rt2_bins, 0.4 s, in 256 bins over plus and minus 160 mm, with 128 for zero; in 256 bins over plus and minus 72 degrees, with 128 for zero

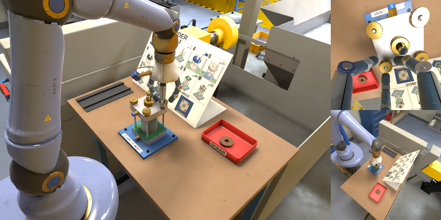R 464 23 166, 0 0 -100, 78 63 0, 36, tips 0 -26 147, 22 13 147, -22 13 146. Base. Camera 1 -407 646, 57 52 -64, 69 -72 3

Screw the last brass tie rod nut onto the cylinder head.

0 128 128 128 128 128 128 212 128 133 128 124 126 128 131 127 128 128 128 128
